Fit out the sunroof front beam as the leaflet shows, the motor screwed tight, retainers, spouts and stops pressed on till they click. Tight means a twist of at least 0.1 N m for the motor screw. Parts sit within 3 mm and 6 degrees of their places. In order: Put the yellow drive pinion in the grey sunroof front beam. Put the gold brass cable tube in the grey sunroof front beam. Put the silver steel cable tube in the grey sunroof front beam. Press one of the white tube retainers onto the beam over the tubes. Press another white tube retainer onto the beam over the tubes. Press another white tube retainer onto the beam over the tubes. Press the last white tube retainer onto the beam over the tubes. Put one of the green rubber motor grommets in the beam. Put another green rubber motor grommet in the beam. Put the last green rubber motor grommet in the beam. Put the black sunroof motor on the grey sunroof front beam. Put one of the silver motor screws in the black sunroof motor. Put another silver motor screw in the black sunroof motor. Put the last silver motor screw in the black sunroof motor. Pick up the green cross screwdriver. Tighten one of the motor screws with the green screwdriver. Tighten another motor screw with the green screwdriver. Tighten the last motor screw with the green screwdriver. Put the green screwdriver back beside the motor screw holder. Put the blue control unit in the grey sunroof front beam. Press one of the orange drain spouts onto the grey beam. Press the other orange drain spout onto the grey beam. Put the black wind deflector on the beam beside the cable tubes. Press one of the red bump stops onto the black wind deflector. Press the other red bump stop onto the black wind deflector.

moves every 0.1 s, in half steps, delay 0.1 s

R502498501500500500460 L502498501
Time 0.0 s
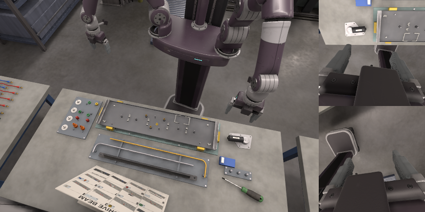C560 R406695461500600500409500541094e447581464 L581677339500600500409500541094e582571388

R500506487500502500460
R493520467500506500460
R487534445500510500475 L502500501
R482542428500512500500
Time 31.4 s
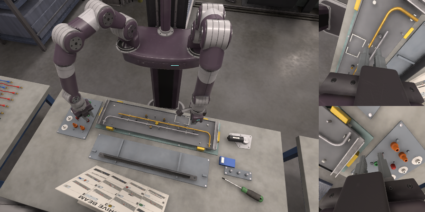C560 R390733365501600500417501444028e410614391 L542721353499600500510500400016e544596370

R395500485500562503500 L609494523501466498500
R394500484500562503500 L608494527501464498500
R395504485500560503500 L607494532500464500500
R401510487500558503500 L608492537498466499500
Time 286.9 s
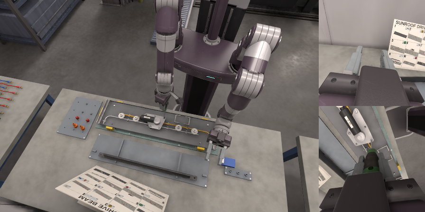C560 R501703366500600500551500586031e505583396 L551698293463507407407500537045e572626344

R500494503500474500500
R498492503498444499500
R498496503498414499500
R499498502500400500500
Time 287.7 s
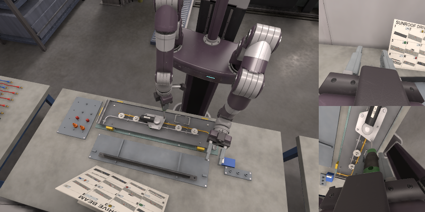C560 R501702366500600500455500589031e504582397 L552698293463507407407500537045e572626344

R500498503500398500500
R502498501500398500500
R502498501500398500500
R500498500500398500500
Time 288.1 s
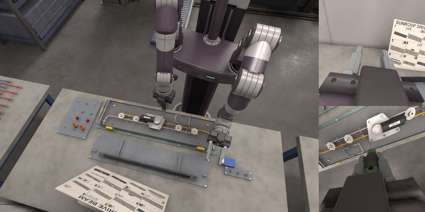C560 R501702366500600500405500531031e504582397 L552698293463507407407500537045e572626344

R500498500500398500500
R502498501500400500500
R502498504500398500500
R502498504500398500500
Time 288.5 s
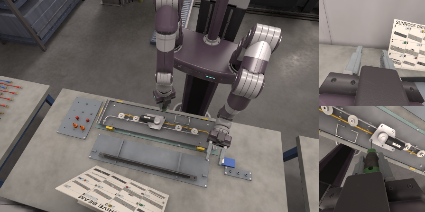C560 R501702366500600500411500455031e505582397 L551698293463507407407500537045e572626344

R502498501501400498500
R500500503501400498500
R500500503500398500500
R502498504500398500500
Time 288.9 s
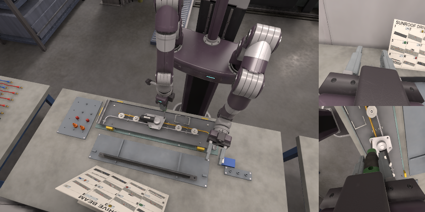C560 R502702366500600501469501405031e505582396 L552698293463507407407500537045e572626344

R502498504500398500500
R502498504498398499500
R500498503498400499500
R499498504500400500500
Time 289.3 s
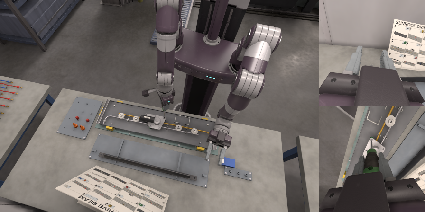C560 R502702366500600500545500411031e505582396 L552698293463507407407500537045e572626344

R499498504500404500500
R500502503500442500500
R500506503500488500500
R500504503500542500500
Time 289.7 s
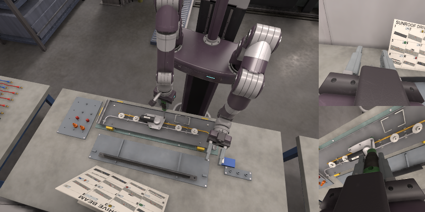C560 R502702366500600500589500455031e505582396 L552698293463507407407500537045e572626344

R500502500500584500500
R500502500500600500500
R499502502500604500500
R499502502500606500500
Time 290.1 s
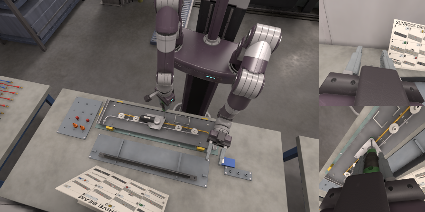C560 R502703366500600500556500417031e505583396 L552698293463507407407500537045e572626344

R499502502500606500500
R499502502500604500500
R499502502500604500500
R500502503500606500500
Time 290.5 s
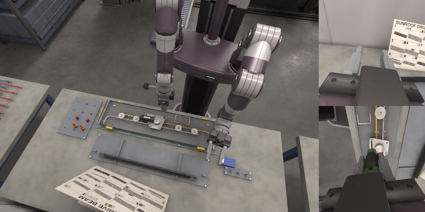C560 R501703366500600500480500402031e504583396 L552698293463507407407500537045e572626344

R499502504500608500500
R499502504500606500500
R500502503500604500500
R500502503502606501500
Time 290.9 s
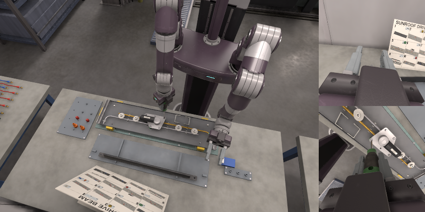C560 R501703366500600500416500446031e504583396 L552698293463507407407500537045e572626344

R499502504500606500500
R499502504500606500500
R499502504500606500500
R502502504500604500500
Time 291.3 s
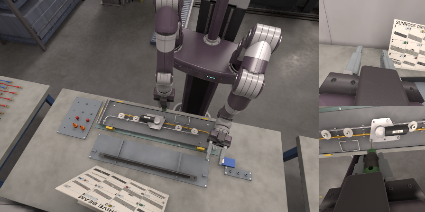C560 R501703366500600500403500524031e504583396 L552698293463507407407500537045e572626344

R502502504500606500500
R502502504500606500500
R500502503500606500500
R500502503500604497500
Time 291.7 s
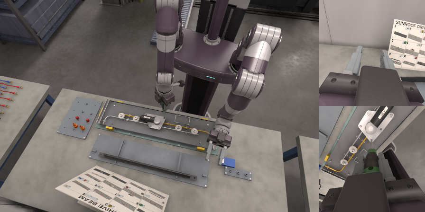C560 R501703366499600500449500586031e505583396 L552698293463507407407500537045e572626344

R500502503498604499500
R503502502500606500500
R502500501500598500500
R500498503
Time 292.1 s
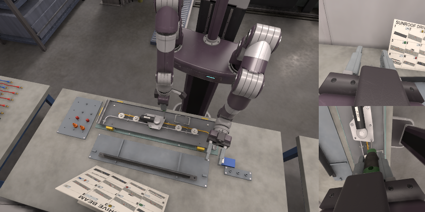C560 R501703366499600500526500597031e505583396 L552698293463507407407500537045e572626344

R500494503498498499500
R499492502500448500500
R499494502501414498500
R499498502501400498500
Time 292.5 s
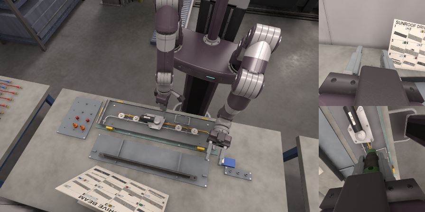C560 R501702366500600500530500595031e505582397 L551698293463507407407500537045e572626344

R499500502500398500500
R499498502500398500500
R499498502500400500500
R500498500500400500500
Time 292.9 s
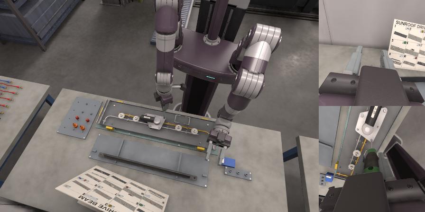C560 R501702366500600500454500589031e504582397 L552698293463507407407500537045e572626344

R502498501501398498500
R502498501501398498500
R502498501500398500500
R500498503500398500500
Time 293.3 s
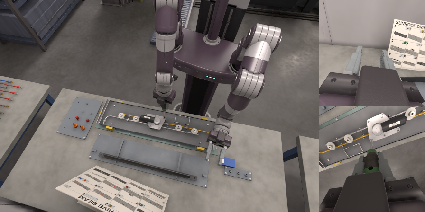C560 R501702366500600500405500531031e504582396 L552698293463507407407500537045e572626344

R500498503500398500500
R502498501500400500500
R502500501500400500500
R500500503501398498500
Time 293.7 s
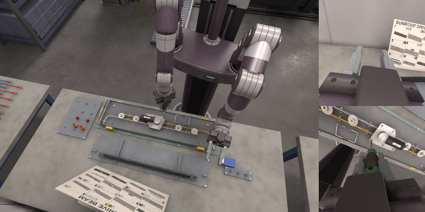C560 R501702366500600500411500455031e505582396 L552698293463507407407500537045e572626344

R500498503501398498500
R502498504498398499500
R502498504498398499500
R502498504500398500500
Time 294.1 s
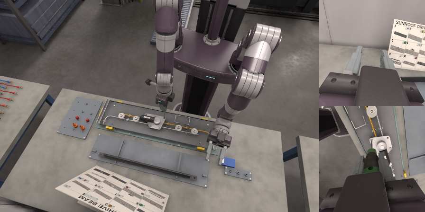C560 R501702366500600500469500405031e505582396 L551698293463507407407500537045e572626344

R502498501500400500500
R500498503500400500500
R500498503500400500500
R500498503498398499500
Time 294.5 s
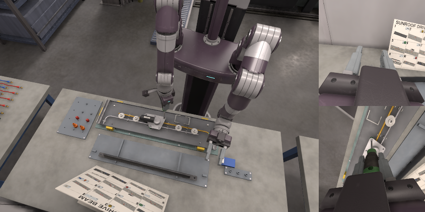C560 R502702366500600501545501411031e505582396 L552698293463507407407500537045e572626344

R499498504498404499500
R499498504500442500500
R500498503500480500500
hold
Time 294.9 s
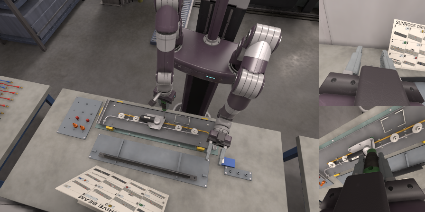C560 R502702366500600500590500455031e505582396 L552698293463507407407500537045e572626344

hold
R500502503
R500506503500508500500
R500504503500544500500
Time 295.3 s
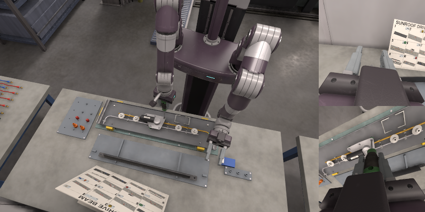C560 R502702366500600500590500457031e505582396 L552698293463507407407500537045e572626344

R500502503500584500500
R500502500500602500500
R500502500500604500500
R499502502500604500500
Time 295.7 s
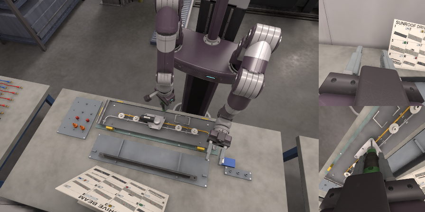C560 R502703366500600500556500417031e505583396 L552698293463507407407500537045e572626344

R499502502500604500500
R499502502500606500500
R499502502500606500500
R500502503500604500500
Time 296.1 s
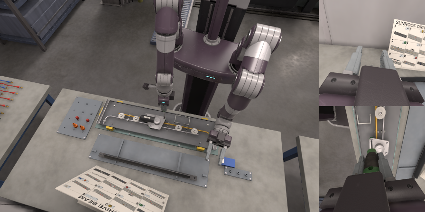C560 R501703366500600500479500402031e504583396 L552698293463507407407500537045e572626344

R499502504500604500500
R499502504500606500500
R499502504500606500500
R499502504500604500500
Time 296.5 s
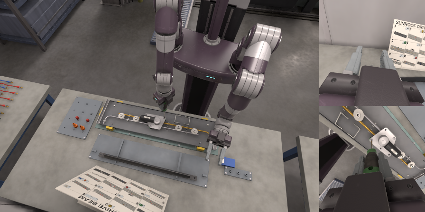C560 R501703366500600500415500447031e504583396 L552698293463507407407500537045e572626344

R500502503500604500500
R500502503500604500500
R500502503500604500500
R500502503500604500500
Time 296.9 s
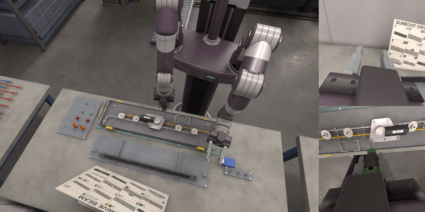C560 R501703366500600500403500524031e504583396 L552698293463507407407500537045e572626344

R500502503500604500500
R502502504500604500500
R502502504500606500500
R500502503500606500500
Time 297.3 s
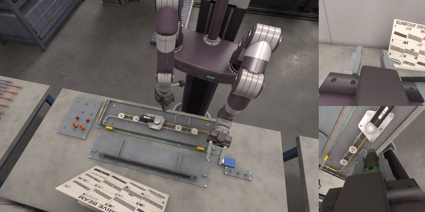C560 R501703366499600500449500586031e505583396 L552698293463507407407500537045e572626344

R500502503498604499500
R500502503498606499500
R502500501500596500500
R502498501
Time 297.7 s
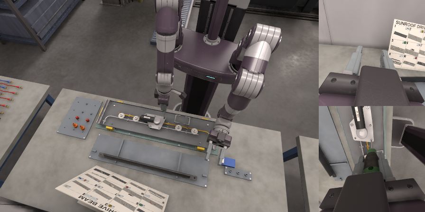C560 R501703366500600500527500596031e505583396 L552698293463507407407500537045e572626344

R500494503500496500500
R498492503498448499500
R498494503500414497500
R499498502501400498500
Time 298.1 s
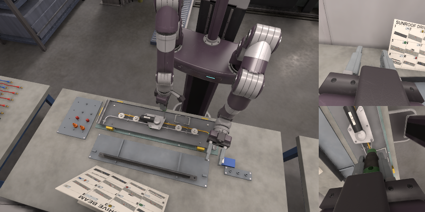C560 R501702366500600500530500595031e505582397 L552698293463507407407500537045e572626344

R499500502500400500500
R500498500500400500500
R500498500500398500500
R500498500500398500500
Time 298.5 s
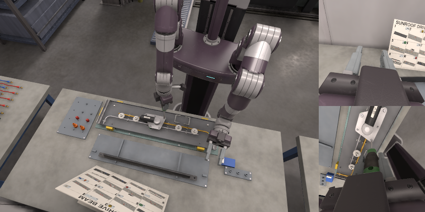C560 R501702366500600500455500589031e504582396 L551698293463507407407500537045e572626344

R500498503500400500500
R500498503500398500500
R502498501500398500500
R502498501500400500500
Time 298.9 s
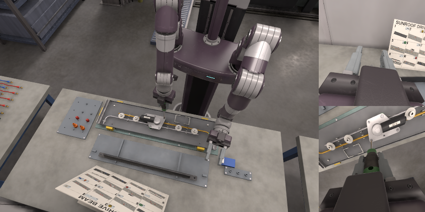C560 R501702366500600500405500531031e504582396 L552698293463507407407500537045e572626344

R502498501500400500500
R502498501500398500500
R500498503500398500500
R500498503500398500500
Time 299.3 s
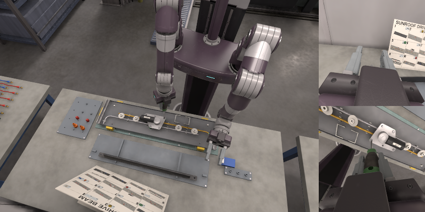C560 R501702366500600500411500455031e505582396 L552698293463507407407500537045e572626344

R500498503500398500500
R502500504500398500500
R502500504500400500500
R500498503500398500500
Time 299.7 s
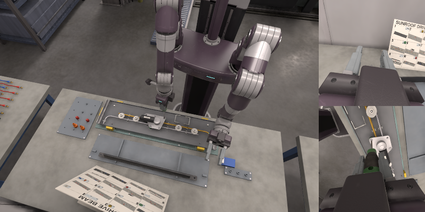C560 R501702366500600500469500405031e505582396 L552698293463507407407500537045e572626344

R500498503500398500500
R500498503500398500500
R502498504500398500500
R502498504501398498500
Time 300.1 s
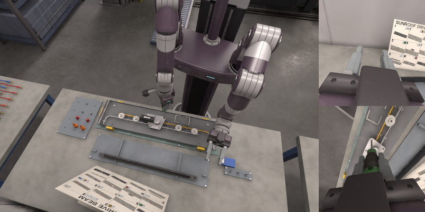C560 R502702366500600500545500411031e505582396 L552698293463507407407500537045e572626344

R500498503501406498500
R499502502500442500500
R500506503498488499500
R500504503500542500500
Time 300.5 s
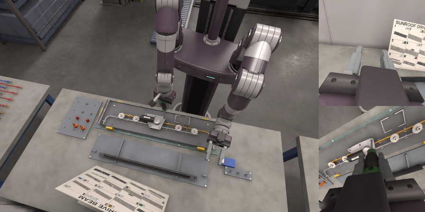C560 R502703366500600500590500456031e505582396 L552698293463507407407500537045e572626344

R500502503500584500500
R500502503500602500500
R499502502500606500500
R499502502500606500500
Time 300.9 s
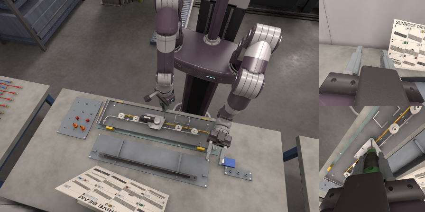C560 R502703366500600500556500417031e505583396 L552698293463507407407500537045e572626344

R499502502500606500500
R499502502500606500500
R500502503500606500500
R500502503500604500500
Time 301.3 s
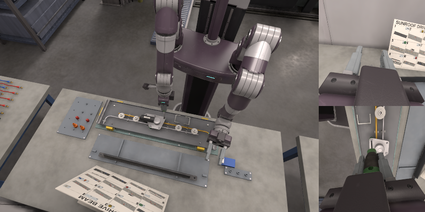C560 R501703366500600500479500402031e504583396 L552698293463507407407500537045e572626344

R500502503500604500500
R499502504500606500500
R499502504500608500500
R499502504500608500500
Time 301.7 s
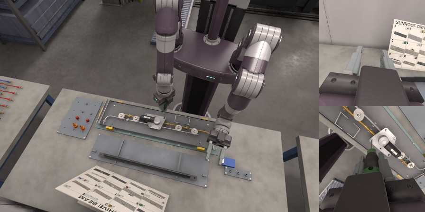C560 R501703366500600500416500446031e504583396 L552698293463507407407500537045e572626344

R499502504500604500500
R499502504500604500500
R500502503500606500500
R500502503500608500500
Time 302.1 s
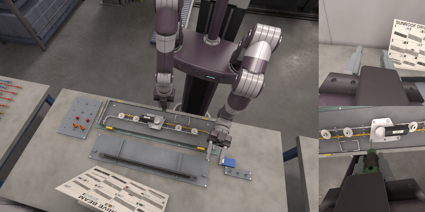C560 R501703366500600500403500523031e504583396 L552698293463507407407500537045e572626344

R502502504500606500500
R502502504500606500500
R500502503500606500500
R500502503498604499500
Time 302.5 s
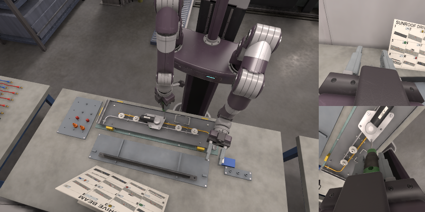C560 R501703366499600500449500586031e505583396 L552698293463507407407500537045e572626344

R500502503498606499500
R502502501500606500500
R502502501500598500500
R502502501498560499500
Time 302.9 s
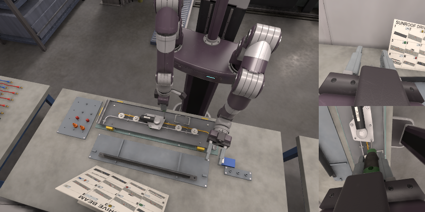C560 R501703366500600500526500596031e505583396 L552698293463507407407500537045e572626344

R500502503498522499500
hold
hold
R500496503500492500500
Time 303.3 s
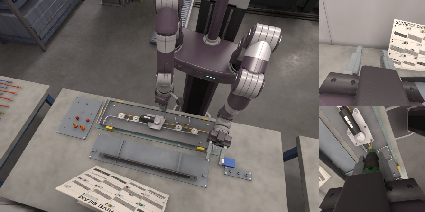C560 R501703366500600500551500586031e505583396 L552698293463507407407500537045e572626344

R500494503500476500500
R499494502500444500500
R499494502501414498500
R499496502501400498500
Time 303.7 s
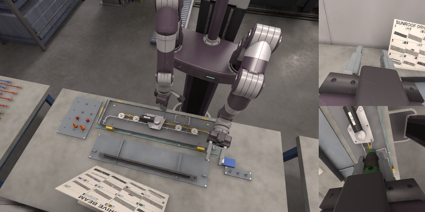C560 R501703366500600500530500595031e505582396 L551698293463507407407500537045e572626344

R499498502500398500500
R499500502500398500500
R499498502500400500500
R500498500500400500500
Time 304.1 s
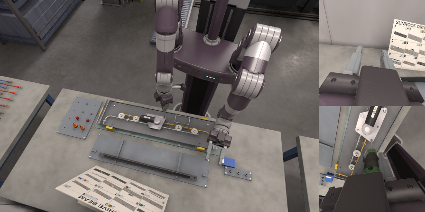C560 R501703366500600500455500589031e504582396 L552698293463507407407500537045e572626344

R502498501501398498500
R502498501501398498500
R500498503500400500500
R500498503500400500500
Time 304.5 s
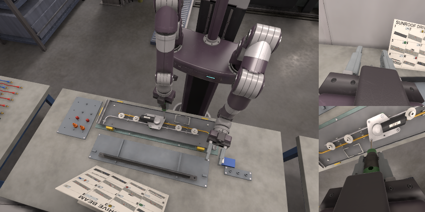C560 R501702366500600500405500531031e504582396 L552698293463507407407500537045e572626344

R502498501500398500500
R502500501500398500500
R502500501500398500500
R500498503500398500500
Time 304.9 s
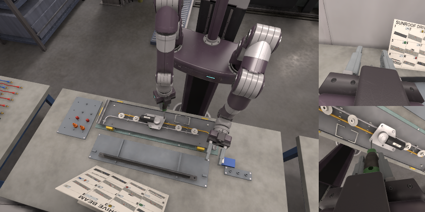C560 R501702366500600500411500455031e505582396 L552698293463507407407500537045e572626344

R500498503500398500500
R500498503500400500500
R502498504501400498500
R503498502501398498500
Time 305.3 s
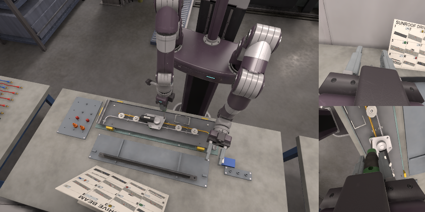C560 R501703366500600500469500405031e505582396 L552698293463507407407500537045e572626344

R502498501498398499500
R500498503498398499500
R499498504500398500500
R499498504500400500500
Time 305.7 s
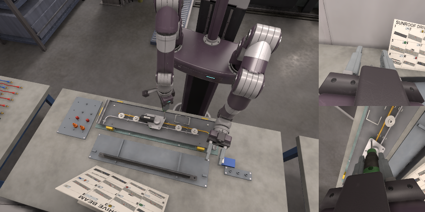C560 R502703366500600500545500411031e505582396 L552698293463507407407500537045e572626344

R500498503498406499500
R500502503498440499500
R500504503500488500500
R500504503500542500500
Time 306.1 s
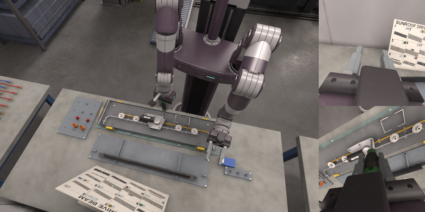C560 R502703366500600500590500456031e505582396 L552698293463507407407500537045e572626344

R502502501500584500500
R502502501500600500500
R500502500500606500500
R499502502500606500500
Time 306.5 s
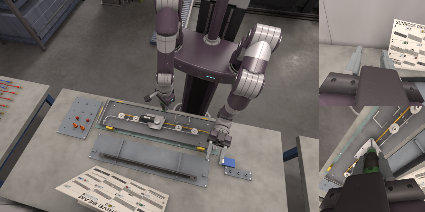C560 R502703366500600500556500417031e505583395 L552698293463507407407500537045e572626344

R499502502500606500500
R499502502500606500500
R499502502500604500500
R499502504499606502500
